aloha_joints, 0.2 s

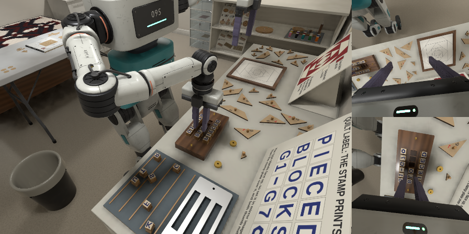R joints 82 30 -92 107 -98 87 -19, 412 -88 858, 0 0 -100, 99 12 0, 24. L joints 105 77 -82 123 -74 107 -132, 339 340 1037, 0 0 -100, 0 100 0, 128. Torso joints 351. Base. Camera 691 -540 1387, -49 56 -67, 77 63 -4
[1.840, 1.347, -1.434, 2.139, -1.296, 1.870, -2.303, 1.00, 1.436, 0.516, -1.601, 1.863, -1.713, 1.511, -0.334, 0.19, 0.351, 0.000, 0.000, 0.000]

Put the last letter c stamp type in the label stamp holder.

[1.834, 1.351, -1.439, 2.144, -1.303, 1.862, -2.304, 1.00, 1.440, 0.628, -1.614, 1.895, -1.712, 1.488, -0.402, 0.19, 0.355, 0.000, 0.000, 0.000]
